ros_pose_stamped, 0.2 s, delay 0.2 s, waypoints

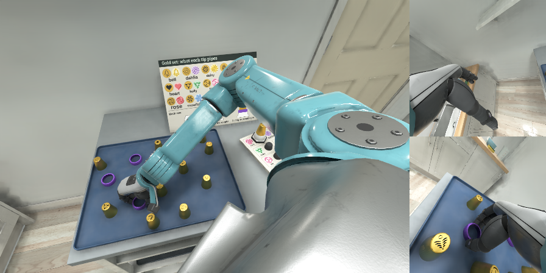R 429 -138 842, 0 0 -100, 88 48 0, 38, tips 15 18 124, 21 71 125, 4 70 125. L 520 226 1426, 0 0 -100, -100 0 0, 96, tips 15 12 123, 21 -106 124, 4 -106 125. Base. Head -52 46. Camera 104 -63 1404, 43 -55 -72, -79 -62 0
right_pose: {position: {x: 0.4292, y: -0.1384, z: 0.8417}, orientation: {x: 0.509, y: 0.861, z: -0.002, w: 0.000}}
right_gripper: {position: 0.0376}
right_thumb: {thumb_x: 0.0151, thumb_y: 0.0178, thumb_z: 0.1243}
right_index: {index_x: 0.0212, index_y: 0.0711, index_z: 0.1253}
right_middle: {middle_x: 0.0043, middle_y: 0.0698, middle_z: 0.1249}
left_pose: {position: {x: 0.5205, y: 0.2258, z: 1.4264}, orientation: {x: 0.707, y: -0.707, z: -0.001, w: 0.001}}
left_gripper: {position: 0.0960}
left_thumb: {thumb_x: 0.0152, thumb_y: 0.0120, thumb_z: 0.1231}
left_index: {index_x: 0.0212, index_y: -0.1057, index_z: 0.1242}
left_middle: {middle_x: 0.0041, middle_y: -0.1062, middle_z: 0.1253}
base: {forward: 0.0000, left: 0.0000, turn_left: 0.000}
head: {pan: -0.907, tilt: 0.803}

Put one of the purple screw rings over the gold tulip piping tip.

right_pose: {position: {x: 0.4292, y: -0.1384, z: 0.8617}, orientation: {x: 0.509, y: 0.861, z: -0.002, w: 0.000}}
right_gripper: {position: 0.0238}
right_thumb: {thumb_x: 0.0161, thumb_y: 0.0377, thumb_z: 0.1203}
right_index: {index_x: 0.0205, index_y: 0.0574, index_z: 0.1215}
right_middle: {middle_x: 0.0047, middle_y: 0.0631, middle_z: 0.1229}
left_pose: {position: {x: 0.5201, y: 0.2260, z: 1.4269}, orientation: {x: 0.707, y: -0.707, z: 0.000, w: 0.000}}
base: {forward: 0.0000, left: 0.0000, turn_left: 0.001}
